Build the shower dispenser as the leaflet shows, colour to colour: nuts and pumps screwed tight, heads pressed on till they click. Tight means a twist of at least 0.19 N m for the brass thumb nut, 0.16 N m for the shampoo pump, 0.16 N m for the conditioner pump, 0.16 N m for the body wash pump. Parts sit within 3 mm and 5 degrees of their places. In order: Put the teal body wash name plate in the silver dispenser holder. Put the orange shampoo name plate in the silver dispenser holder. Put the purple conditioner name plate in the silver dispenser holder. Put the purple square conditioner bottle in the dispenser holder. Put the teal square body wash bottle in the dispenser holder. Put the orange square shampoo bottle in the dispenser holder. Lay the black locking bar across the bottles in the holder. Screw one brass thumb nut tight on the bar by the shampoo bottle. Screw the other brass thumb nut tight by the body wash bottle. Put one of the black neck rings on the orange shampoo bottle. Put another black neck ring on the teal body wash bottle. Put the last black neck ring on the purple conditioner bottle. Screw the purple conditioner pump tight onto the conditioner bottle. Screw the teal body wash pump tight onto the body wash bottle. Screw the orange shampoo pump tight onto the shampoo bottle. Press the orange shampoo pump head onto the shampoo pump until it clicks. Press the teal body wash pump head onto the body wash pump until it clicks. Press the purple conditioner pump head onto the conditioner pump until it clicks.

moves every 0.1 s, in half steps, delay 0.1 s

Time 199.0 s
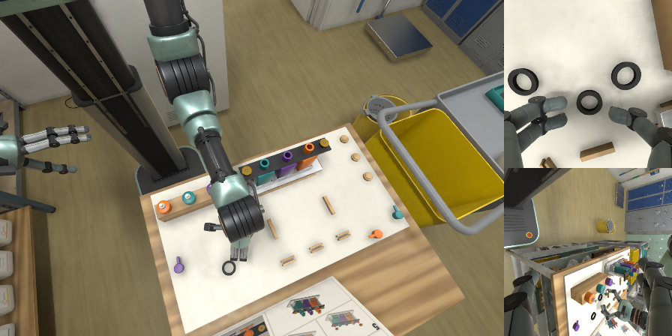C567 R402625308567565536559424528126t500425646i512574647m488574647e322584355 L500666268500600500505500600048t500533630i512468630m488468630e468595340

L500520503
L498510501
hold
hold
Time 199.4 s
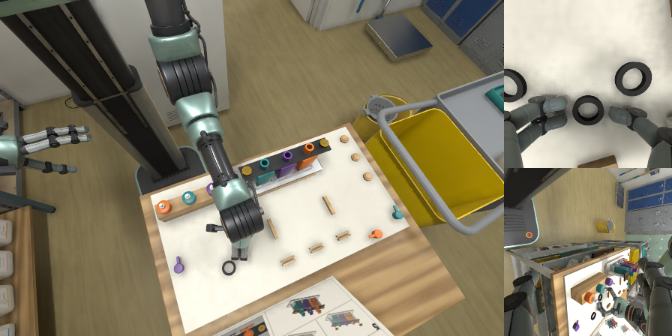C567 R402625308567565536559424528126t500425646i512574647m488574647e322584355 L500671268500600500504500600048t500533630i512468630m488468630e468595339

hold
Lt500496499i500505500m500505500
L497498503
Lt500496500
Lt500494500i500505500m500505500
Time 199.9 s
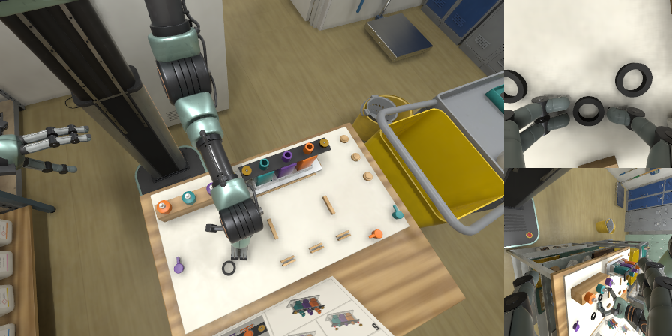C567 R402625308567565536559424528126t500425646i512574647m488574647e322584355 L500671268500600500504500600040t500529629i512472630m488472630e468595339

Li500505500m500505500
Lm500505500
Lt500498500i500504500m500505500
Lt500503500i500504500m500499500
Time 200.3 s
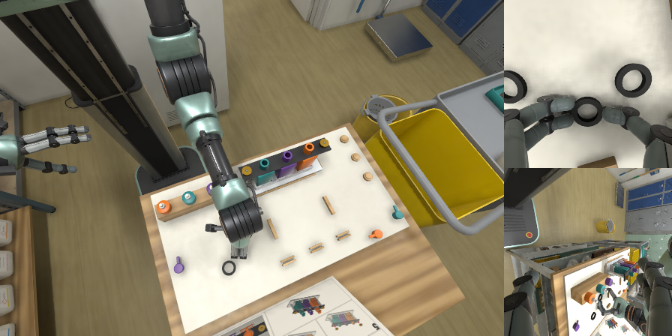C567 R402625308567565536559424528126t500425646i512574647m488574647e322584355 L500671268500600500504500600031t500525630i512477630m488476631e468595339

Li500504501m500499500
Li500505501
Lt500498500i500499500m500501500
Lt500496499i500500499m500503499
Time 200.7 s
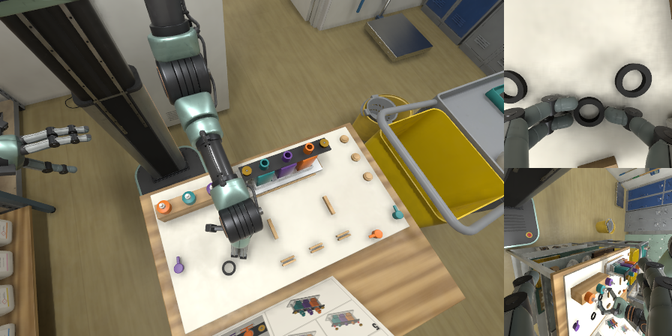C567 R402625308567565536559424528126t500425646i512574647m488574647e322584355 L500671268500600500504500600032t500527630i512480631m488476631e468595339

Lt500495499i500500499
Lt500497499
L501496502t500497499i500503499m500503499
L500490500
L500478503t500496499i500504499m500504499
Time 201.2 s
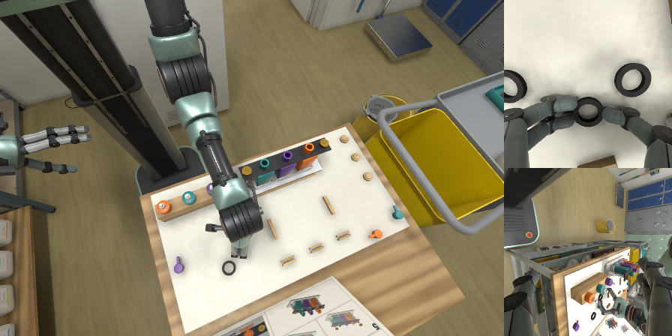C567 R402625308567565536559424528126t500425646i512574647m488574647e322584355 L500670268500600500504500600030t500525629i512480630m488477630e468595339

L501464504
L513450512500496500500
L531440523500492500500t500495498
L551438537500490500500i500504498m500504499
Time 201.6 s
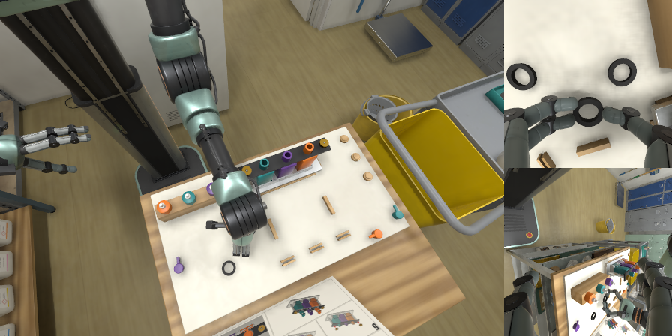C567 R402625308567565536559424528126t500425646i512574647m488574647e322584355 L503660270500600499501501600029t500525630i512480631m488478630e469596342

L569442548500488500500t500494498i500505498
L579444556501484502500
L580444557501484502500
L578444559500484500500
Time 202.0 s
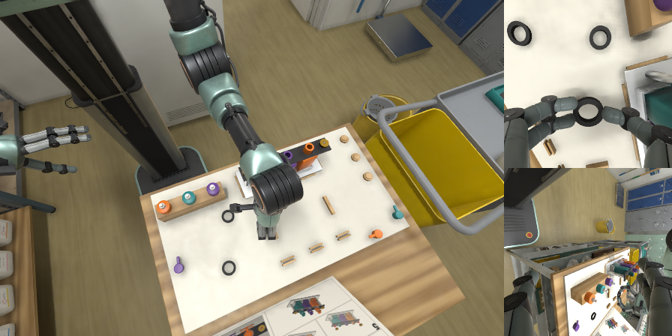C567 R402625308567565536559424528126t500425646i512574647m488574647e322584355 L519648281500600500491500600029t500525630i512480631m488478630e483596351

L571448563500484500500
L566454572500484500500
L561462582500484500500
L555470590500482500500
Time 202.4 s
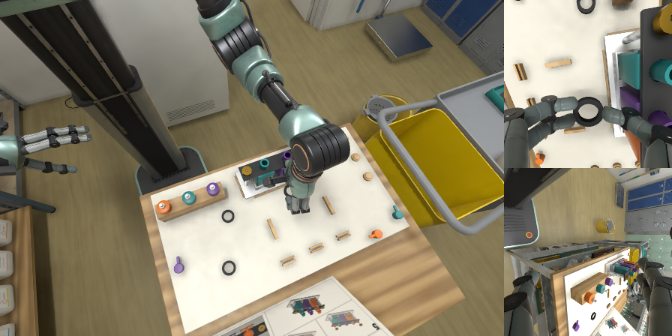C567 R402625308567565536559424528126t500425646i512574647m488574647e322584355 L534639296500600499479501598029t500525630i512480631m488478630e499591367

L549474595501482502500
L546478598501482502500
L543478598500482500500
L533484580500486500500
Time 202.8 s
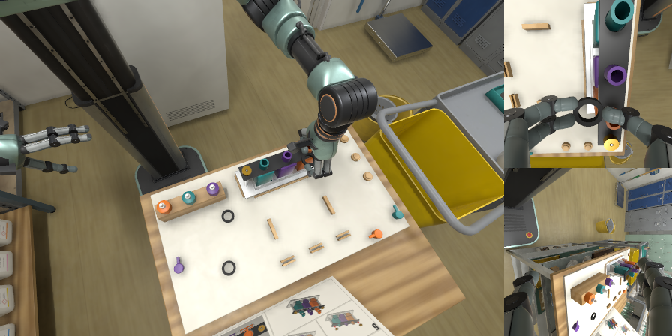C567 R402625308567565536559424528126t500425646i512574647m488574647e322584355 L545634316500600500466500594029t500525630i512480631m488478630e514576389

L525490558500490500500
L512496532500494500500
L504498510
L498498501
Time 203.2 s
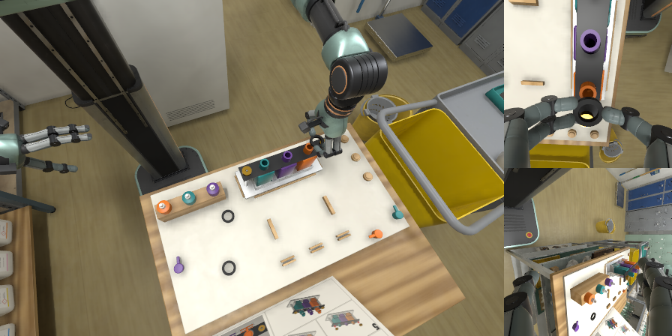C567 R402625308567565536559424528126t500425646i512574647m488574647e322584355 L549633324500600500461500592029t500525630i512480631m488478630e520565398

hold
hold
L498498501
L497498500502500499500
L488504495505500493500
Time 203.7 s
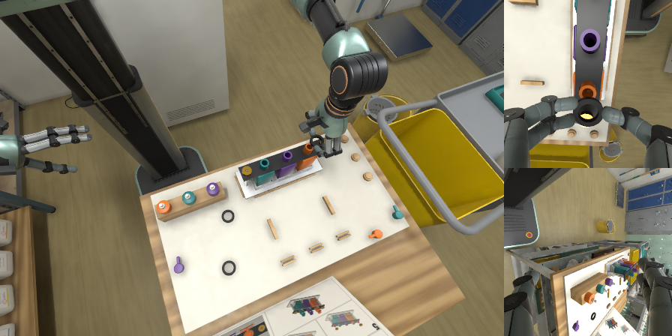C567 R402625308567565536559424528126t500425646i512574647m488574647e322584355 L549633324500600500461500592029t500525630i512480631m488478630e520566397

L478508490508500488500
L477508489509500486500
L479506489511500488500
L486504493506500492500
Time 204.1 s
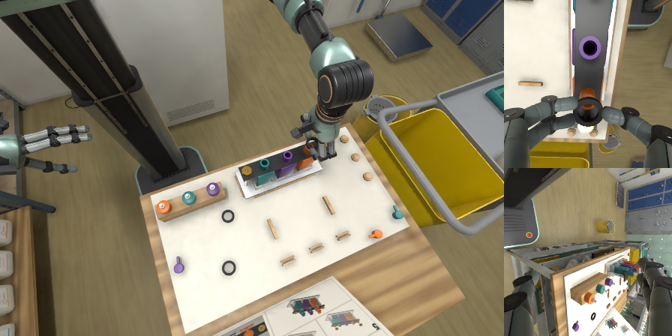C567 R402625308567565536559424528126t500425646i512574647m488574647e322584355 L546635323507600505461499592029t500525630i512480631m488478630e515573394

L494504500
L500504503
L500506503
L503504503
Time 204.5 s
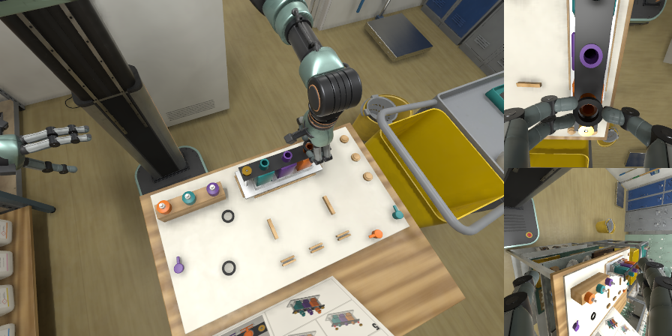C567 R402625308567565536559424528126t500425646i512574647m488574647e322584355 L545636322511599507461497592029t500525630i512480631m488478630e512577392

L503502503498500501500
L501502502497500508500
L498504501495500512500
L498508501493500514500
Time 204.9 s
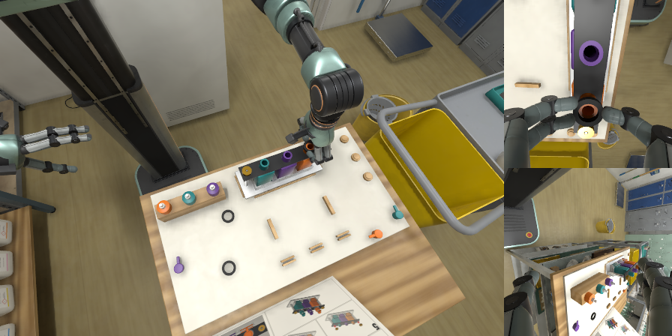C567 R402625308567565536559424528126t500425646i512574647m488574647e322584355 L546637322508599506461497592029t500525630i512480631m488478630e512576393

L498512501493498514500
L498518501
L497520500
L494512500
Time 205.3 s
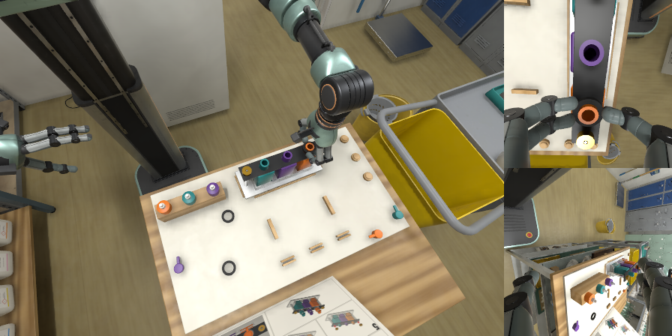C567 R402625308567565536559424528126t500425646i512574647m488574647e322584355 L546641322499600503461497592029t500525630i512480631m488478630e513576393

L497502500
hold
L498498501500502500500
hold
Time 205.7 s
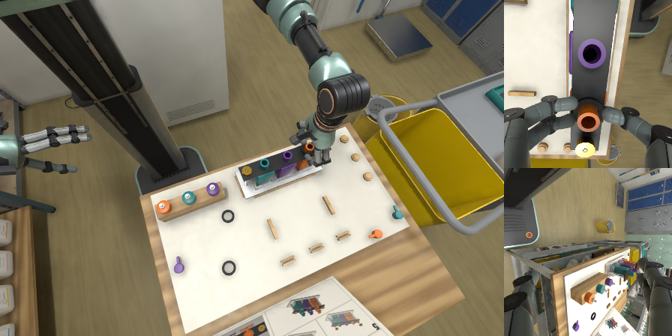C567 R402625308567565536559424528126t500425646i512574647m488574647e322584355 L545642322499600503461497592029t500525630i512480631m488478630e512576392

hold
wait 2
L497498500t500494497i500504499
L497498497
hold
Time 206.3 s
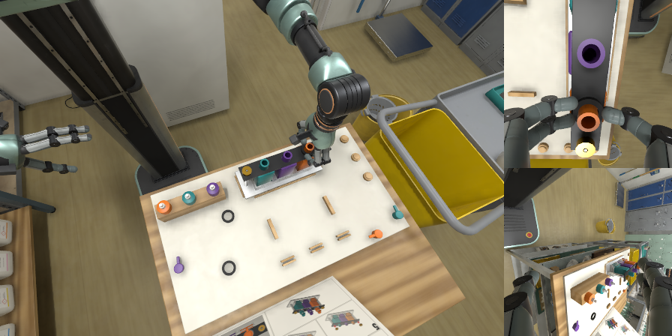C567 R402625308567565536559424528126t500425646i512574647m488574647e322584355 L545642322499600503461497592029t500525630i512480631m488478631e512577392

L497498500
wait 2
Lt500497498i500502499m500502499
Lt500500501i500501500m500501500
Lt500502500i500498500m500498500
Lt500503500i500497500m500497500
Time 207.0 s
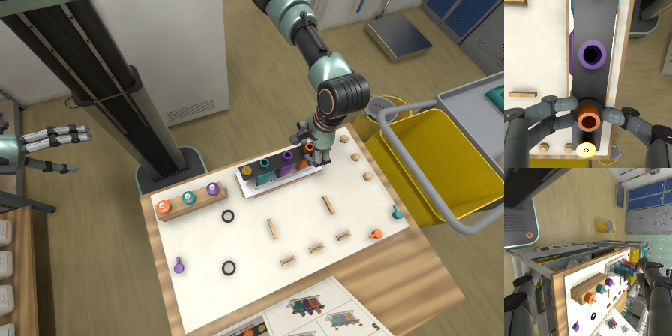C567 R402625308567565536559424528126t500425646i512574647m488574647e322584355 L545642322499600503461497592029t500525630i512480631m488477631e512577392

Lt500505500i500495500m500496500
Lt500508500i500490500m500492500
Lt500506501i500490500
hold
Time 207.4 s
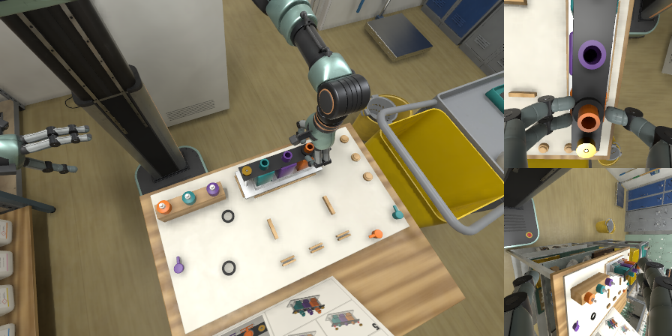C567 R402625308567565536559424528126t500425646i512574647m488574647e322584355 L545642322499600503461497592038t500530630i512475631m488473631e512577392

Lt500501500
Lt500500499
hold
hold
L497484500
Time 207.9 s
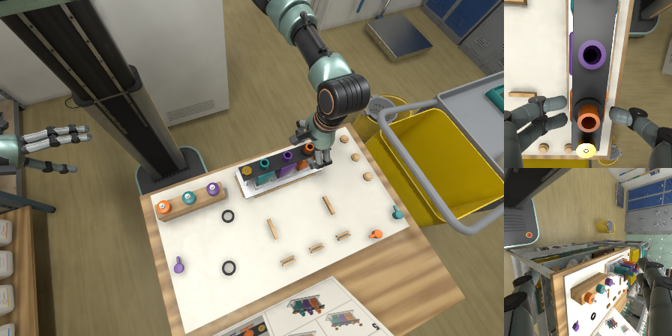C567 R402625308567565536559424528126t500425646i512574647m488574647e322584355 L545642322499600503461497592048t500533630i512468631m488468631e512577392

L497462500
L490446485
L471444461
L457464439
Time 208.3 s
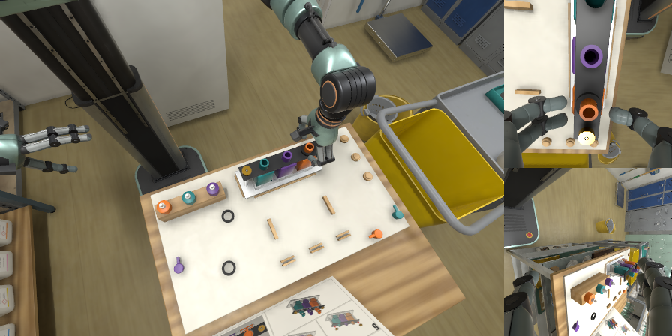C567 R402625308567565536559424528126t500425646i512574647m488574647e322584355 L544636321499600503461497592048t500533629i512468631m488468631e515574393

L448500426499500498500
L443524417
L443532417
L444534419
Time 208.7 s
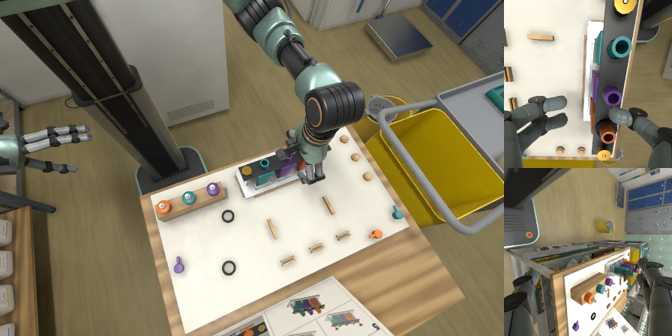C567 R402625308567565536559424528126t500425646i512574647m488574647e322584355 L533635304499600502461498592048t500533629i512468631m488468631e500590372

L443534420
L445532423499500498500
L445532423
L444532421
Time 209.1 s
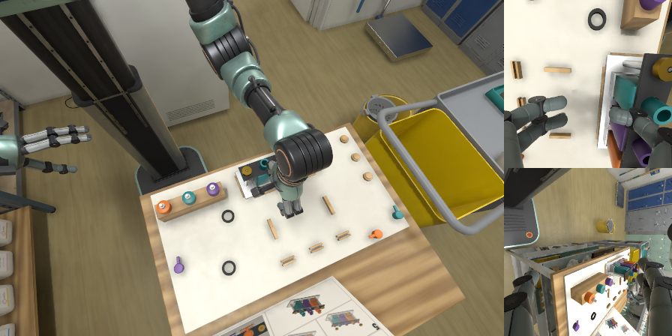C567 R402625308567565536559424528126t500425646i512574647m488574647e322584355 L521643286499600502461498592048t500533629i512468631m488468631e484596354

L444534419
L446534420497500500500
L445532423
L444532421
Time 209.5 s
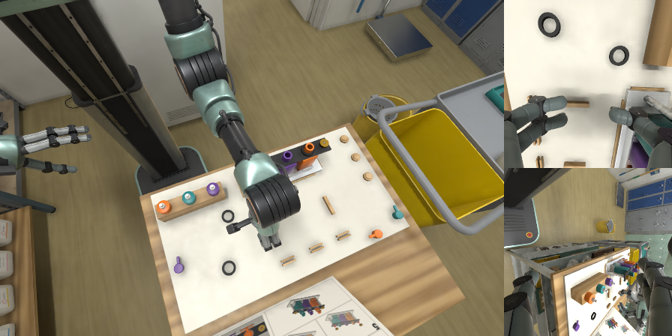C567 R402625308567565536559424528126t500425646i512574647m488574647e322584355 L509650269499600501461498592048t500533629i512468631m488468631e473593338

L444532421
L447534422
L451536426
L458536441
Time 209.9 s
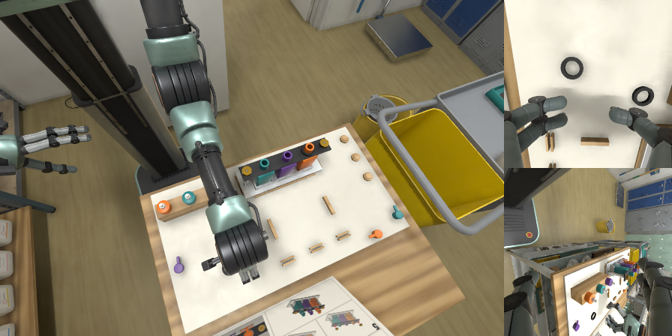C567 R402625308567565536559424528126t500425646i512574647m488574647e322584355 L497658252499600501461499592048t500533629i512468631m488468631e469585322

L475532469
L488524486497500500500
L496510498
hold
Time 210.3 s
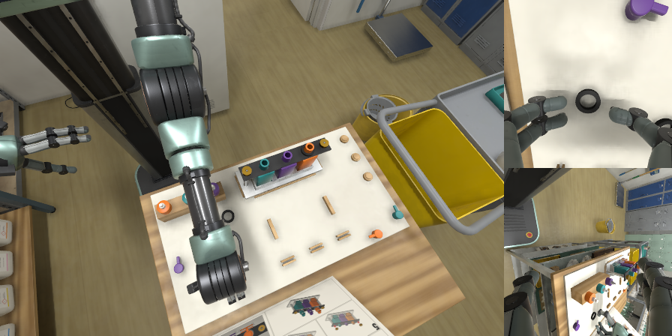C567 R402625307567565536559424528126t500425646i512574647m488574647e322584355 L492665244500600501461499592048t500533629i512468631m488468631e469581316

hold
hold
hold
L501498502
L503500503
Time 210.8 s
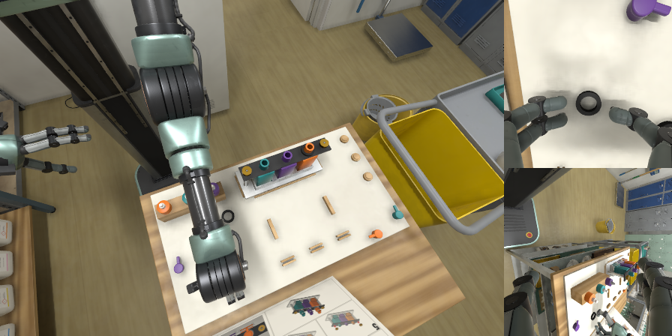C567 R402625308567565536559424528126t500425646i512574647m488574647e322584355 L492665245500600500461500592048t500533629i512468631m488468631e469581317

hold
hold
hold
L501512504499500498500
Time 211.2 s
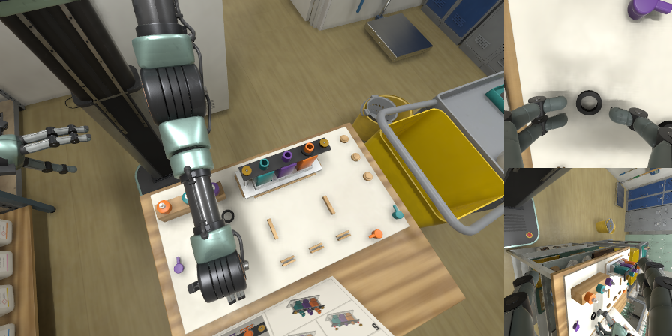C567 R402625308567565536559424528126t500425646i512574647m488574647e322584355 L492665245500600500461500592048t500533629i512468631m488468631e470581317

L501526504
L501528504
L501518502
L501510502
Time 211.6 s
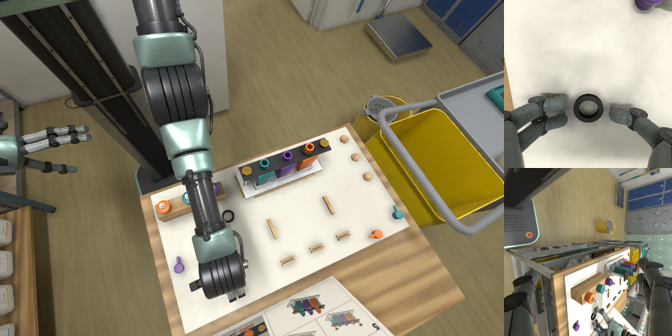C567 R402625308567565536559424528126t500425646i512574647m488574647e322584355 L493670245500600500462500592048t500533629i512468631m488468631e471579315

hold
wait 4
L498496501
hold
hold
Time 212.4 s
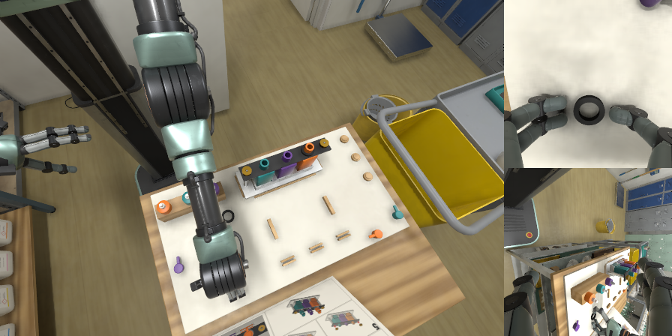C567 R402625308567565536559424528126t500425646i512574647m488574647e322584355 L492671245500600500461500592048t500533629i512468631m488468631e472579314

L498498504
hold
L500498503t500496500i500504500m500504500
Li500505500m500505500
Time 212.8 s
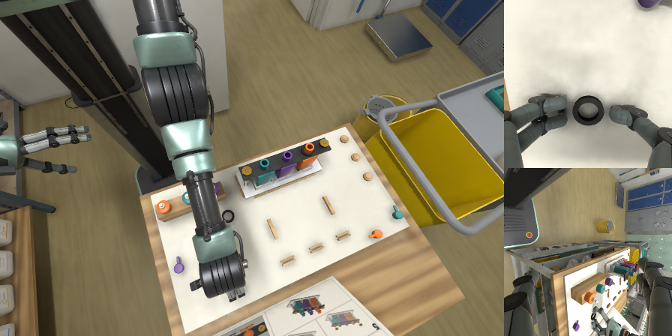C567 R402625308567565536559424528126t500425646i512574647m488574647e322584355 L492671245500600500461500592048t500533629i512468631m488468631e471579315

Lt500496500m500505500
Lt500494500i500505500m500505500
Li500505500m500505500
Li500505500m500505500
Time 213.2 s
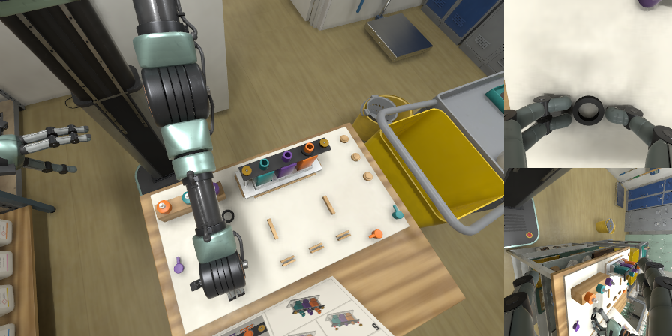C567 R402625308567565536559424528126t500425646i512574647m488574647e322584355 L492671245500600500461500592037t500528629i512473631m488474631e471579315

Lt500497500i500505500m500505500
Lt500502500i500505500m500501500
Li500505500
Lt500500499i500501499m500502499
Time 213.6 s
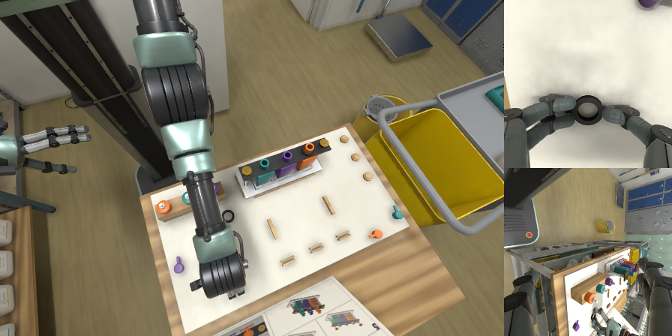C567 R402625308567565536559424528126t500425646i512574647m488574647e322584355 L492671245500600500461500592032t500527630i512479631m488477631e471579315

Lt500496499i500501499m500503499
Li500500499
Li500501499m500503499
Li500502499
Lt500497499i500503499m500504499
L498492501t500496499
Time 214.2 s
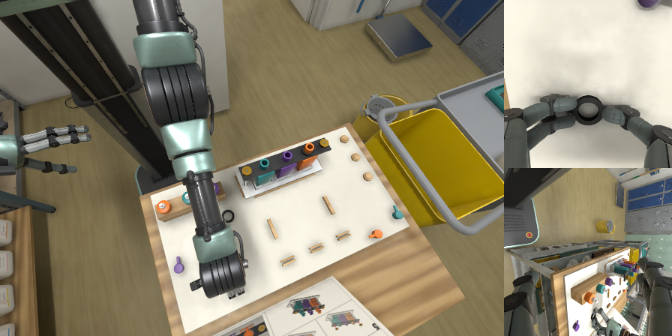C567 R402625308567565536559424528126t500425646i512574647m488574647e322584355 L492671245500600500461500592030t500525629i512479631m488478631e471579315

L501486504
L508476512
L517464525500498500500
L529454541500494500500
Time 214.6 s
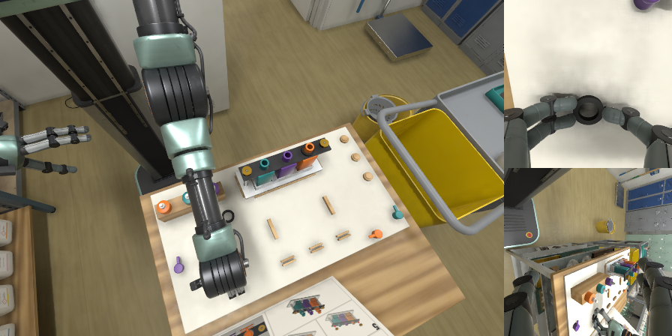C567 R402625307567565536559424528126t500425646i512574647m488574647e322584355 L494667246500600500461500592030t500525630i512479631m488478631e470583319

L540452558500492500500
L550452565500492500500
L554452570500492500500
L554450570500492500500
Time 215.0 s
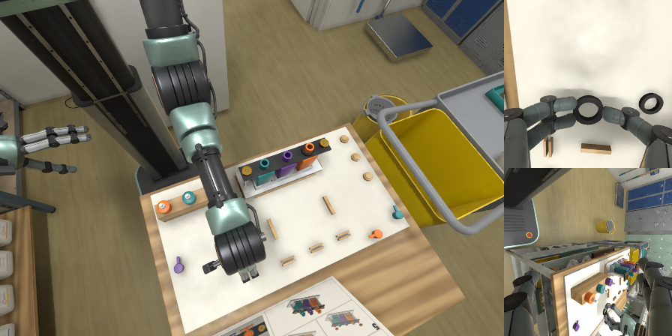C567 R402625308567565536559424528126t500425646i512574647m488574647e322584355 L503657258500600499456501590029t500525630i512479631m488478631e471592333

L555450571502492499500
L555450571503492500500t500496498i500503499m500505498
L554450570501492502500t500495498i500504499m500506498
L554450570501492502500
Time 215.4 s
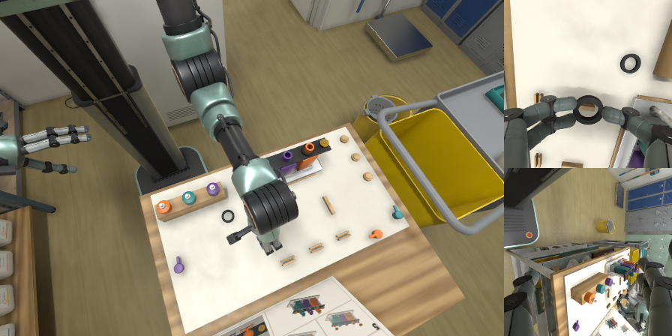C567 R402625308567565536559424528126t500425646i512574647m488574647e322584355 L513648271501600499452501588029t500525630i512479631m488478631e477594342

L551452570500492500500t500494498
L551452567500492500500
L548454564500492500500
L536464550501494502500t500495498m500505498
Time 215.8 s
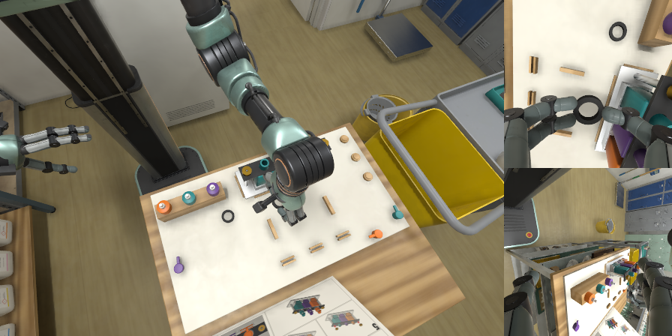C567 R402625308567565536559424528126t500425646i512574647m488574647e322584355 L525637285501600499447501584029t500525630i512479631m488478631e490594356

L522476534501496502500i500503499
L510488518
hold
hold
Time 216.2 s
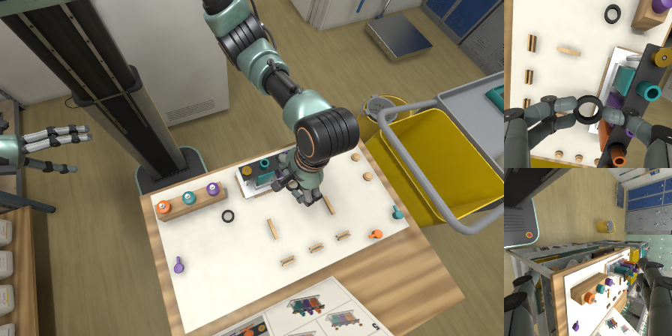C567 R402625308567565536559424528126t500425646i512574647m488574647e322584355 L531632293500600500444500583029t500525630i512479631m488478631e498591364

hold
hold
B496500496
B485502486
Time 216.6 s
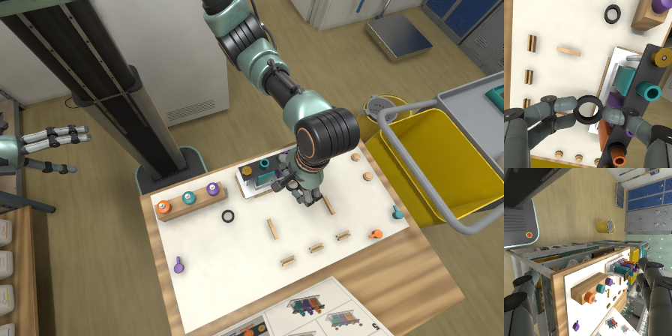C567 R402625308567565536559424528126t500425646i512574647m488574647e322584355 L531632293500600500444500583029t500525630i512479631m488478631e498591363

B470504471
B456506457
B447507449
B443508446
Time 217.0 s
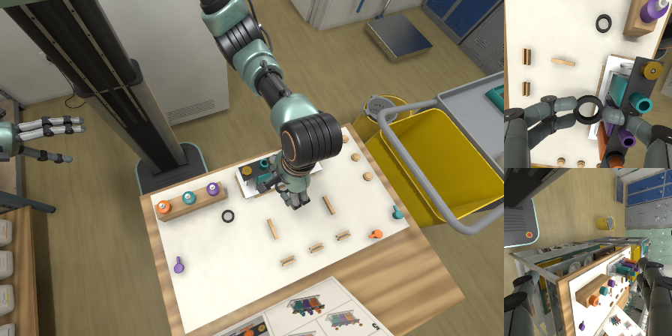C567 R393625320570565530562424521126t500425646i512574647m488574647e316583381 L520632293500600500452500588029t500525630i512479631m488478631e493591369

B446507448
B454506455
B466505467
B481503481
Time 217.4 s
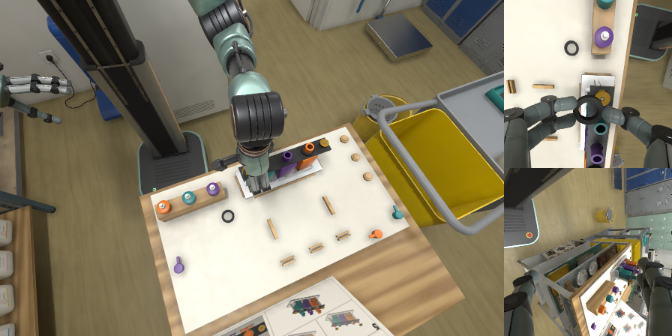C567 R381625344573565519564424514126t500425646i512574647m488574647e315584406 L504631300500600499464501593029t500525630i512479631m488478631e488591374

hold
hold
hold
hold
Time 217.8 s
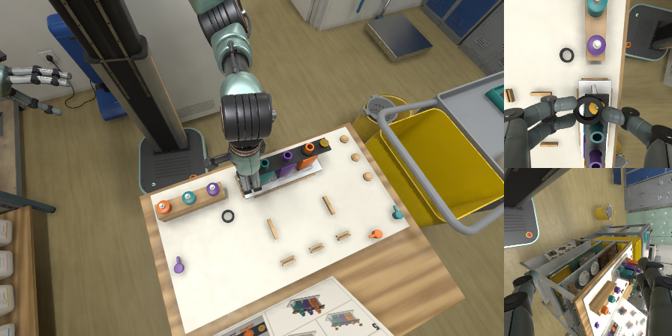C567 R380625347574565517564424511126t500425646i512574647m488574647e315584413 L501632299500600500467500595029t500525630i512479631m488478631e487591375

hold
hold
hold
hold
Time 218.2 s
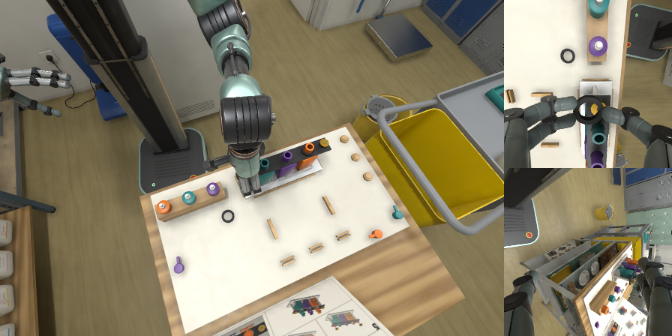C567 R380625347574565517564424511126t500425646i512574647m488574647e315584413 L501632299500600500467500594029t500525630i512479631m488478631e487591376

hold
hold
L518500514500498500500
L541500531500496500500
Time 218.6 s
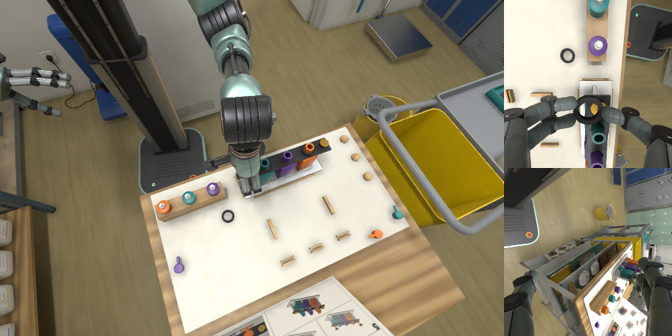C567 R380625347574565517564424511126t500425646i512574647m488574647e315584413 L501632299500600500467500594029t500525630i512479631m488478631e489590377

L561502545500494500500
L569506548500492500500
L557508538500492500500
L537508524
